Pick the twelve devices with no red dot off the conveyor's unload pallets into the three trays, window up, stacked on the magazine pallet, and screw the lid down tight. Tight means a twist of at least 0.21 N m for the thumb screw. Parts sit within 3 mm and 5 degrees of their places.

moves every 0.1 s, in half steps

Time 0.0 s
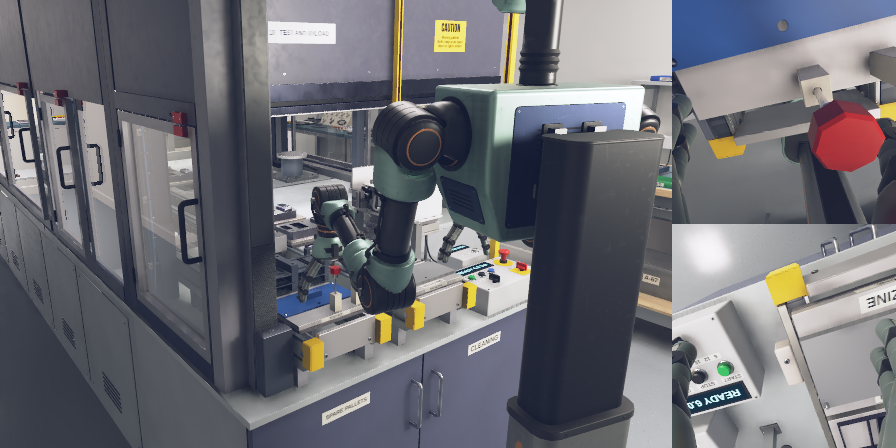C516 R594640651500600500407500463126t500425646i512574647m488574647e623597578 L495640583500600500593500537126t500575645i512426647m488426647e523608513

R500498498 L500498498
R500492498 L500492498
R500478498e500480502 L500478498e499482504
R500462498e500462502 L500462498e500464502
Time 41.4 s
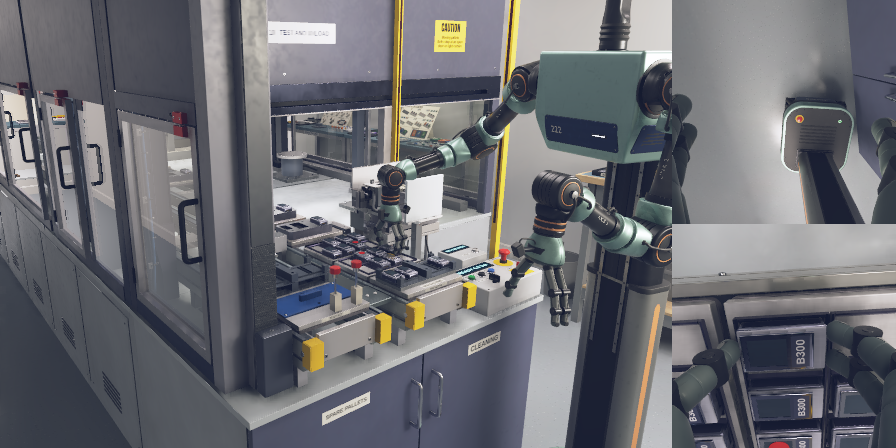C516 R543651699500600500561500420062t500460646i512538647m488538647e616567719 L598619518488599494461500592126t500575645i512426647m488426647e670596549

Rt500517497i500489498m500488498
R502494500t500518497i500487498m500486498
R502474500i500486498m500485498
R503454495t500517497
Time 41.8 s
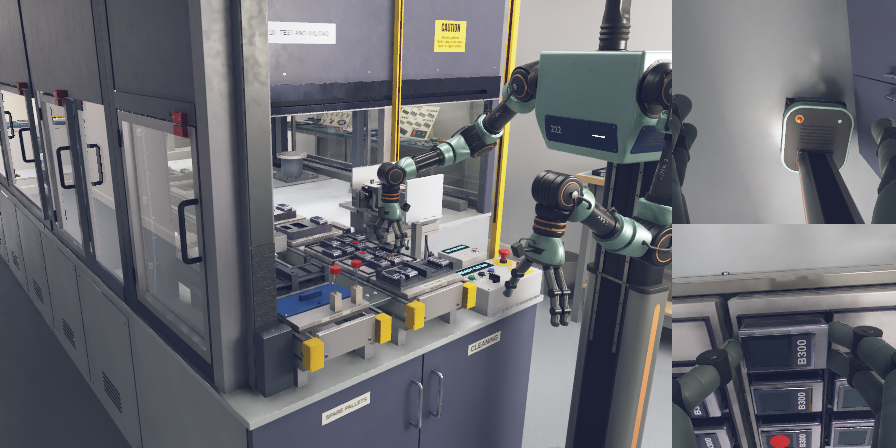C516 R543648700500600500561500420059t500462645i512538647m488538647e616566721 L598619518488599494461500592126t500575645i512426647m488426647e670597549

R518450467i500486498
R535460438
R545470418
R549478411
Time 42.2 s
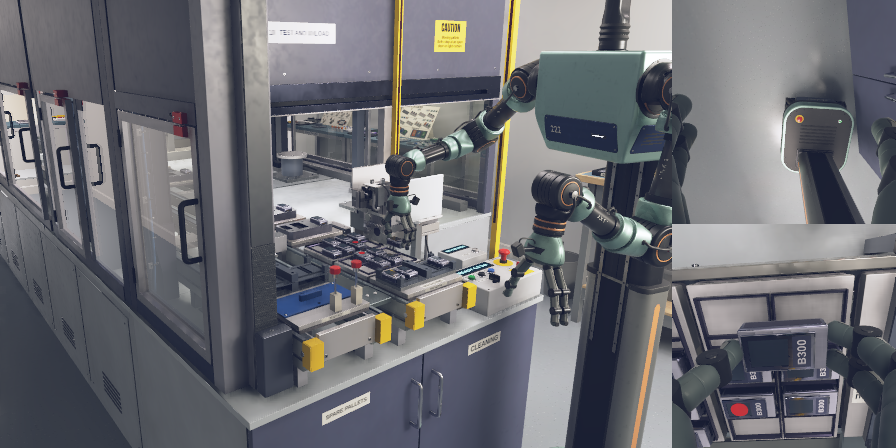C516 R550640687500600500561500421059t500462645i512538647m488538647e618563724 L598619518488599494461500592126t500575645i512426647m488426647e670597549

R549486411
R549488409
R549490409
R549494409
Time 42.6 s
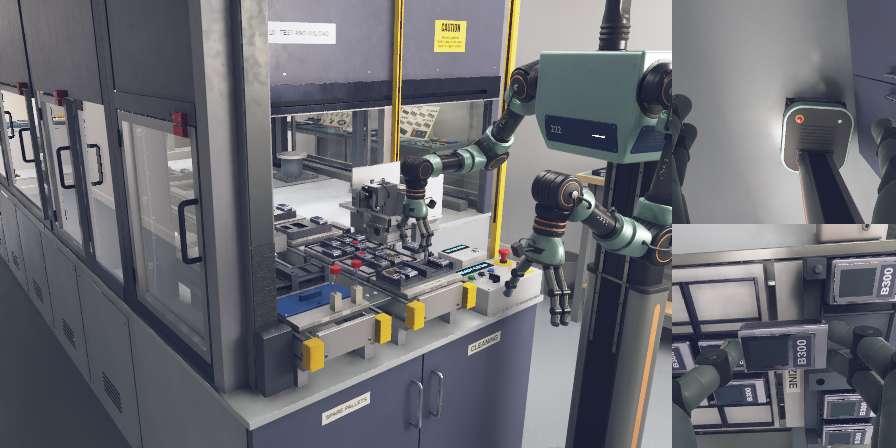C516 R560639668500600500561500420059t500462645i512538647m488538647e625575714 L598619518488599494461501592126t500575645i512426647m488426647e670596549

R549500411500498500500
R545508420
R530524449
R513534478
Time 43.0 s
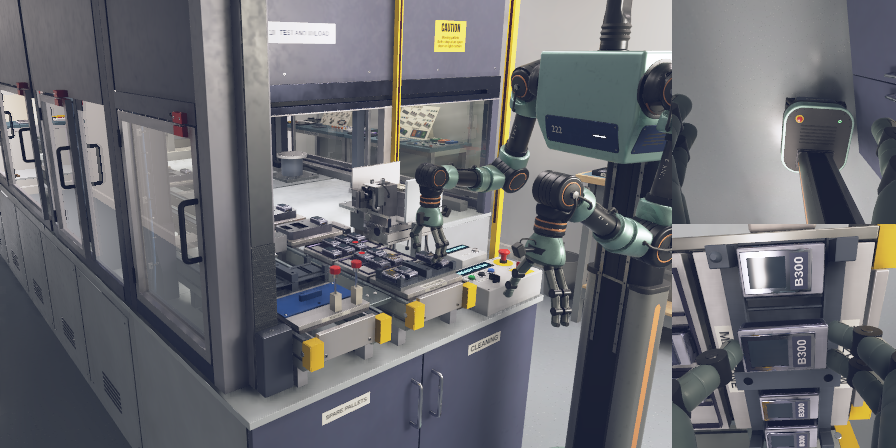C516 R567642654500600500561500421059t500462645i512538647m488538647e635589695 L598619518488599495461500592126t500575645i512426647m488426647e670596550

R503528497
R500512502
R502502502
hold
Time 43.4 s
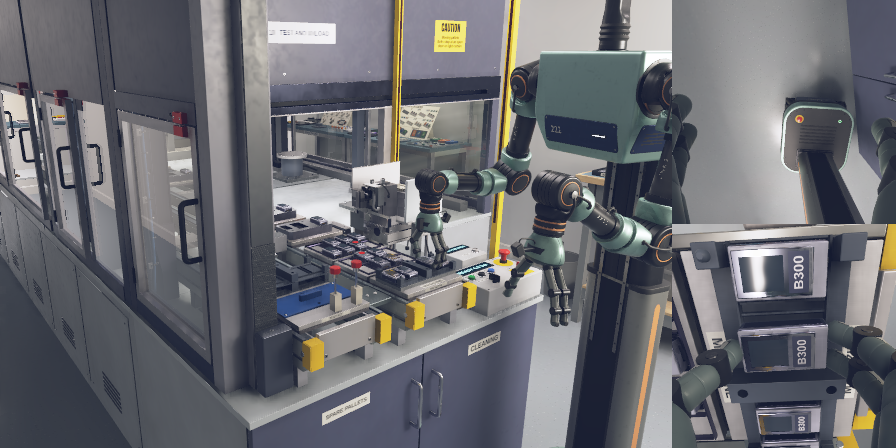C516 R567645654500600500561500421059t500462645i512538647m488538647e637590693 L598619518488599494461500592126t500575645i512426647m488426647e670596549

hold
hold
R502510498
R502520500
